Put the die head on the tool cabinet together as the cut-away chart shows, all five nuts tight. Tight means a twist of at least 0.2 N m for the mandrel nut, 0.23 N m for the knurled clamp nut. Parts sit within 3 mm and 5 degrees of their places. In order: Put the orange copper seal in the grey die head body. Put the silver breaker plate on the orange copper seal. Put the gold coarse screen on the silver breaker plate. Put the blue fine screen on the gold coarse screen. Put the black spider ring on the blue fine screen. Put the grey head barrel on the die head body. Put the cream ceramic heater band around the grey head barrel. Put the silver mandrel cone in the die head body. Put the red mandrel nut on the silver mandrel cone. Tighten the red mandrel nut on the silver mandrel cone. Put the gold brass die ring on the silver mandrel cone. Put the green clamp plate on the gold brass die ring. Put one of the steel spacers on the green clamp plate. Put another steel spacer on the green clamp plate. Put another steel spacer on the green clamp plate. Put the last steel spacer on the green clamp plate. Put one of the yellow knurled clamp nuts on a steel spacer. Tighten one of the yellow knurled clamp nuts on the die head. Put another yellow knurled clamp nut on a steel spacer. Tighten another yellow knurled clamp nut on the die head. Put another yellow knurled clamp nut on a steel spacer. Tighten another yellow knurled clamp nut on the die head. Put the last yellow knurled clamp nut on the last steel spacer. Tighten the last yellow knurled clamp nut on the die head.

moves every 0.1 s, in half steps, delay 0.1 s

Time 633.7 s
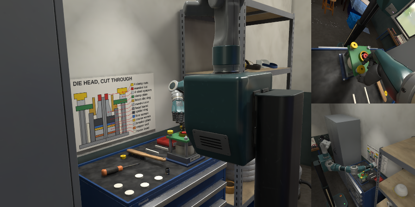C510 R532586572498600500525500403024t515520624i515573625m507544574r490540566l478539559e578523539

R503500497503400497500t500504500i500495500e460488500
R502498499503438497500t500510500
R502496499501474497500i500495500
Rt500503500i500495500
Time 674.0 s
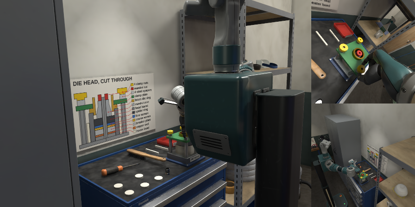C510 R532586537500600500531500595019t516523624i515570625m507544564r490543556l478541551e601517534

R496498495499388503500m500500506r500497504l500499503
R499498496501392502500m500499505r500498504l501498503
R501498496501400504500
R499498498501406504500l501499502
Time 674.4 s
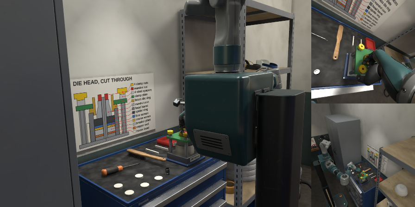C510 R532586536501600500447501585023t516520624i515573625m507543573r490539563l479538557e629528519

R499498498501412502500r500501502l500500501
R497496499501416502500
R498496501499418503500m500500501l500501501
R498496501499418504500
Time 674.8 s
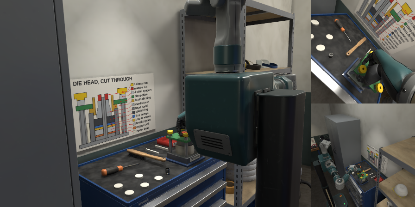C510 R532586536501600500407501537023t516520624i515573625m507543574r490540565l479538558e635531514

R500498500499418504500l500501501
R499498498501414502500
R499498498500408500500
R499498496500400500500
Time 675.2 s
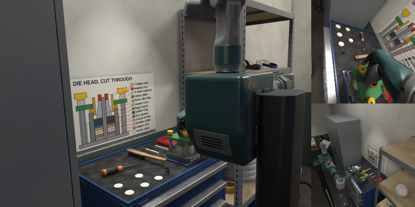C510 R532586537500600500401500485023t516520624i515573625m507543574r490540566l478539559e632529517

R499500496500394500500
R499500496500390500500e413464553
R499498496500388500500
R499496498500390500500
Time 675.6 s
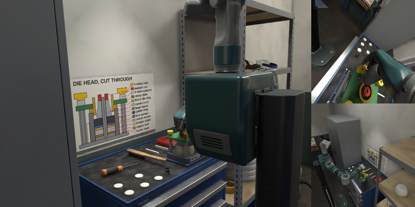C510 R532586537500600500446500416023t516520624i515573625m507543574r490540566l478539559e613522530

R501500496499390498500e407478536
R501500496502388499500
R501498497502388499500
R501498497501390497500e423480516
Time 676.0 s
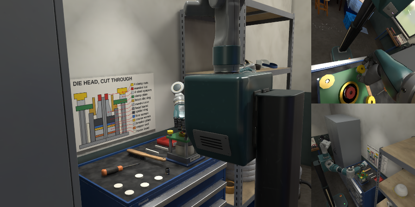C510 R532586537499600500512500401023t516520624i515573625m507543574r490540566l478539559e599519535

R503498497501390497500e435472509
R503498497502410499500t500505500i500496500
R503500497502448499500t500510500i500490500
R501500497502480499500t500505499i500496499m500500499
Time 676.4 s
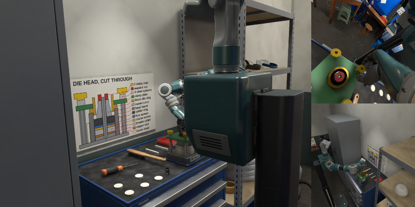C510 R532586536499600499576500435021t516521624i515573625m507543574r490540566l478539559e586515537

Rt499500500i499500500m500501500
Rt500505499i501494499m500500499
Rt501515497i502485497m500500497r500500497l501500498
Rt502522493i503478493
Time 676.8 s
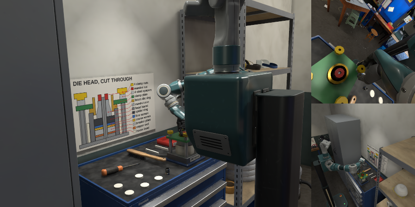C510 R532586537499600499582500442015t515526624i515568625m507544574r490540566l478539559e585515537

R501498496502524499500t502518495i503482495m500500497r500500497l501500497
R501500496502566499500t501510497i501490497m500500497r500500497e526504497
R501500497500598500500t501508498i501492498m500500497l501500498
R501500497500610500500m500500497r500500497l500500498
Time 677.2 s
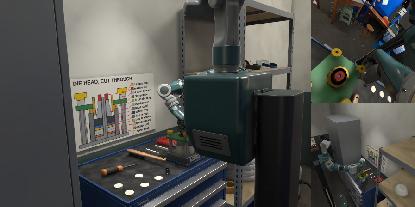C510 R532586536500600500568500427012t515528624i516566625m507543570r490540562l479539556e587515537

R501500497500610500500m500500497l500500498e573516484
R501500497501610502500t501511497i501490497m500500497r500501497l500500498
R501500496501610502500t502513497i502487497m500500497l500501498
R501500496501612502500t502516496i502485496r500501498l500501498
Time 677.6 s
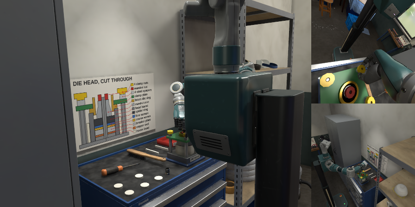C510 R532586537500600500495500400012t515527624i515566625m507543566r490540559l479539554e602519534

R501500496501612502500t503518495i502483495m500501498e595524452
R501500496501610502500t504520494i503482494r499501499l500501499
R501500496501608502500t503521493i503480493m500501499
R501500496500604500500t503521493r500501499l500501499
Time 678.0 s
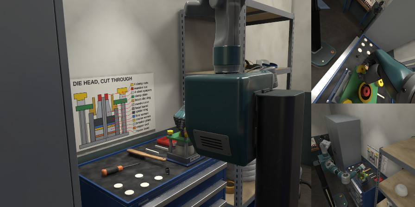C510 R532586537500600500419500442012t514528624i516566625m507544563r490541557l478541552e626526522

R501500496500598500500r500501499
R498500494501590502500
R498498494503584501500
R500498494502582499500
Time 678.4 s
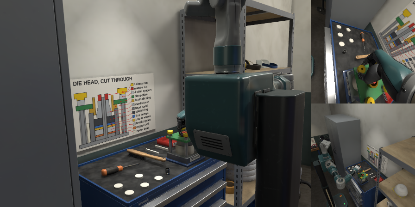C510 R532586537500600499400500499012t514528624i515566625m507545563r490542556l478542551e634531515

R500500494502582499500
R498500494502582499500
R498500494502586499500
R498500494502590499500
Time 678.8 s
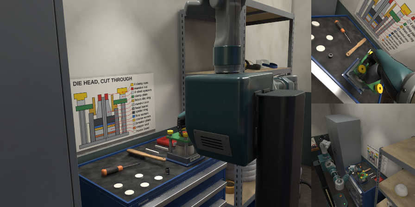C510 R532586537500600499421500562012t514528624i515566625m507545563r490542556l478542551e633530516

R498500494501596497500
R498500494501602497500e403460567
R498500494501608497500
R496500495501610497500t505520494r500501500e373458561
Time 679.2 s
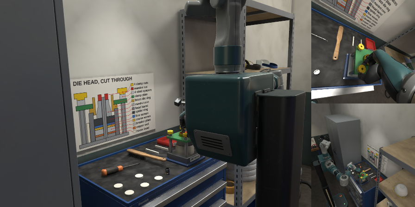C510 R532586537499600499471501596012t514529624i515566625m507545563r490542556l478542551e621525525

R496500495501610497500e375462548
R499500496501610497500
R497500497501612497500e406490524
R497500497499612496500e425482515
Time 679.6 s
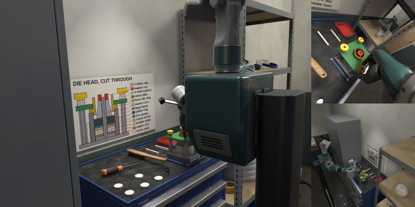C510 R532586537498600500548501587012t515529624i515566625m507545563r490543556l478542551e597518536

R497500497499588498500t502510497i502490497e444472505
R499500498501548497500t499500500i500499500
R499500498502494499500t500499500i500501500
R499500498500438500500t500498500
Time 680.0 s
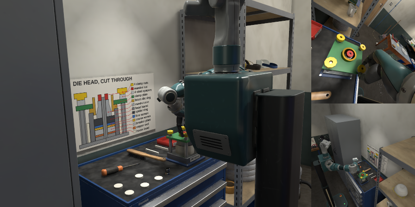C510 R532586537500600500590500544014t514528624i515568625m507545563r490543556l478542551e586514537

R501500496500402500500t501498500i500501500e556498490
R501498496500390500500t500497500i500502500
R501496496502388499500t500494500i500505500m500499504r500498503l500499503
R500498494502388499500t500495500i500505500m500498507r500497504
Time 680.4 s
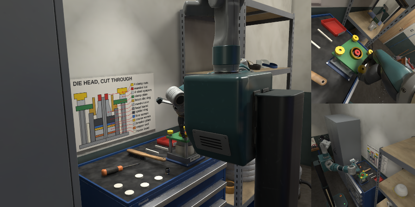C510 R532587537499600499551501586017t515526624i515570625m507545563r490543556l478542551e595514536

R500500494500390500500i501502500m499499508r500498507l501498506
R499498496501390502500m499500506
R499498498501394502500i500499500m500501504r500500504l500500503
R499498498503400501500r500500502l500500502
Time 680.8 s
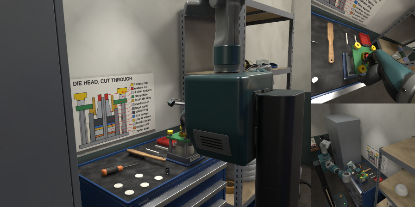C510 R532587536501600499473501596022t514521624i515573625m506543571r490540563l479539557e619523526

R500498500501406502500m500500502r500500502l500500502
R500498500501412502500
R500498500499416503500r500500501
R497498499499418503500
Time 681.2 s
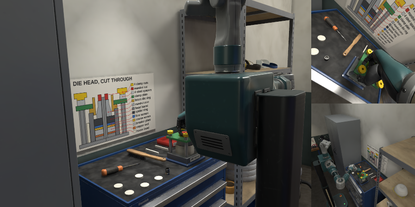C510 R532586536501600500414501551023t514521624i515573625m506543574r490540566l478539559e635531514

R497498499499420503500
R499498498501420502500
R499500498500414500500
R499500496500408500500
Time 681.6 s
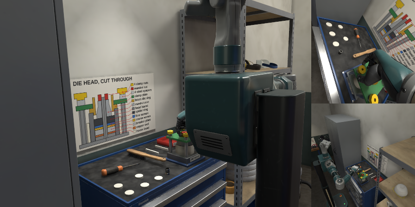C510 R532586537500600500400500503023t514521624i515573625m506543574r490540566l478539559e634531515

R499500496500402500500
R501498496500394500500
R501498496500390500500e417466552
R501498496500390500500
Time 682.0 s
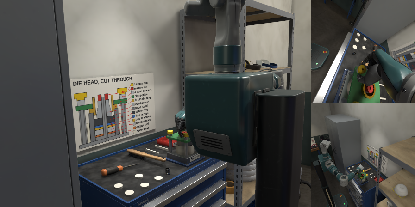C510 R532586537500600500429500430023t514521624i515573625m506543574r490540566l478539559e618524527

R501496497500390500500
R501500496499388498500
R501500496499388498500e405482532
R501500496501388497500
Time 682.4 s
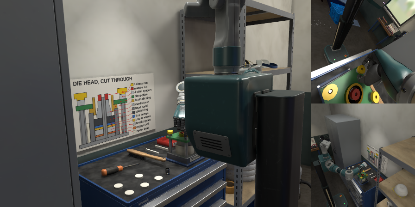C510 R532586537499600500500500400023t514521624i515573625m506543574r490540566l478539559e599519535

R501500497502388499500e425482517
R501500497502388499500e429478511
R501498497502408499500t501504500i500496500
R501498497503446497500t500509500i500490500
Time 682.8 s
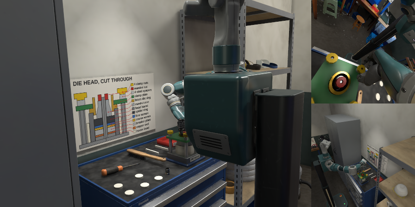C510 R532586536499600499565500424023t514521624i515573625m506543574r490540566l478539559e588516537

R501500497503478497500t501503500i501496500
R501500497502494499500t500499500i500499500
R501500497t501504500i501494499
Rt501513497i501485496m500500497r500500497l501500498
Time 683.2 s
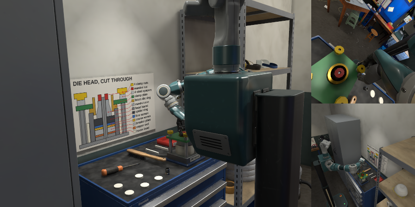C510 R532586536500600500582500442016t515525624i515568625m506543574r490540566l478539559e585515538

Rt502521494i503478493
Rt502521494m500500497r500500497l501500497
Rt502521494i504478493m500500497r500500497
R499498498t501518495i503481494m500500497r500500497l500500498
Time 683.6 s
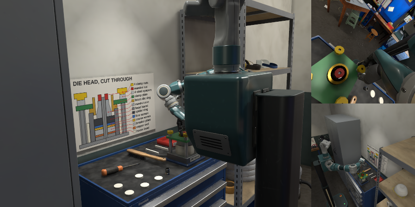C510 R532587537500600500582500442012t515527624i515565625m506543571r490540563l479539557e585515538

Rt500511497i501487496m500500497r500500497l500500498
Rt501508498i501490497m500500497r500500497l500501498
Rt501508498m500500497l500501498
Rm500500497r500501498l500501498
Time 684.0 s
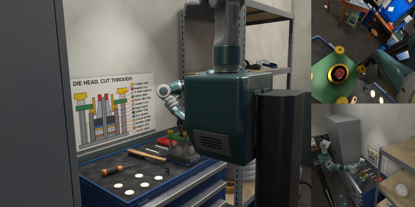C510 R532586537500600500582500442013t515527624i515566625m506543567r490540559l479540554e585515538

R499500498500504500500t501510498i501488497m500500497r500501498l500501498
R499500498500540500500t502512497i502486496m500501498e516504498
R499500498500582500500t502514496i503484495r499501499l500501499
R499498498500606500500t502512497i502485496m500501499l500501499e557514492
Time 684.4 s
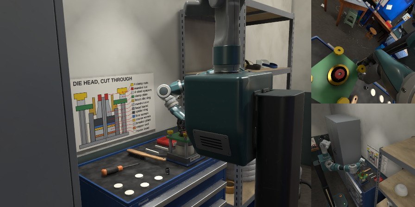C510 R532587537500600500575500434012t514527624i515566625m506544564r490541557l478541552e586516537

R499498498500610500500t502514496i502484495r500501499
R499498498501612502500t503516496i502482495r500502499e580514481
R499500498501612502500t503518495i503479493
R501498496501612502500t503520494i503477492
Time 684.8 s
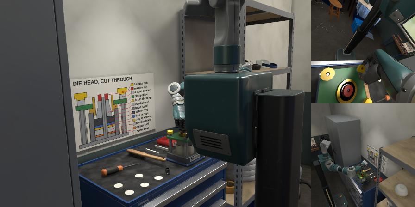C510 R532586537500600500497500400012t514528624i516566625m506545563r490543556l478542551e604519534

R499498496501612502500
R499500496501612502500t504520493
R499500496501610502500i504479492
R499500496500604500500t503519495i503481494
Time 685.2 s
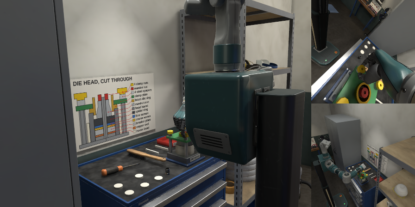C510 R532587537500600500426500433012t514528624i515565625m506545563r490543556l478542551e623525524

R499500496500600500500t503521494i503479493
R499500496501594502500i503480493e554530455
R499500496501588502500t504522493
R499500496500584500500
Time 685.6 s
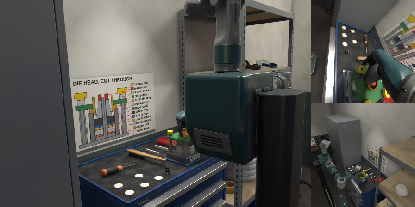C510 R532587537500600500401500489013t514527624i515564625m506545563r490543556l478542551e632529517

R501500496500582500500
R501500496500582500500
R499500496500584500500
R499500496500586500500
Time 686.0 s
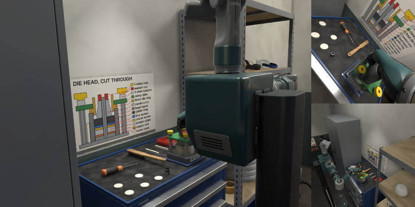C510 R532587537500600500415500553012t513527624i516564625m506545563r490543556l478542551e634530515

R499500496499590498500
R499500496499600498500t507522493
R497500497499608498500
R496500495501610497500e379448570
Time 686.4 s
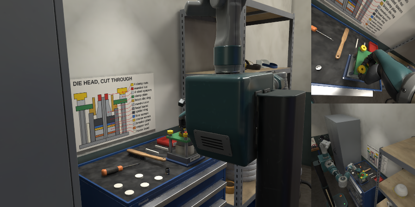C510 R532587537499600499458500591012t513527624i516564625m506545563r490543556l478542551e625528523

R496500495501610496500
R497500497501612496500e378454545
R497500497499612496500
R499500496499612496500e411488520
